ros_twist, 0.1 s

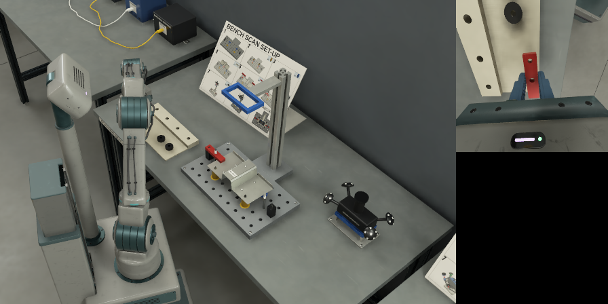R 167 507 65, 0 0 -100, -90 -43 0, 21. Base. Camera 4 -1141 1504, 21 68 -70, 96 -28 2

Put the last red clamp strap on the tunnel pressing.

twist: {linear: {x: 0.078, y: -0.117, z: 0.030}, angular: {x: 0.00, y: 0.00, z: 0.00}}
gripper: {position: 0.000}
cmd_vel: {linear: {x: 0.000, y: 0.000}, angular: {z: 0.00}}
